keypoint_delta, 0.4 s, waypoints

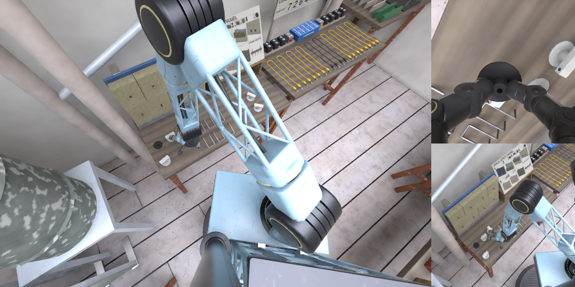R -154 915 434, -16 95 26, -87 -26 42, 12, tips 0 -23 175, 30 95 176, 0 13 177, -30 96 176. Base. Camera 1015, 0 91 42, 100 0 0

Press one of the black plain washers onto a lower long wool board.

R494499515452467566476464552t500519492i500500500m500471485r500498501 B500500500
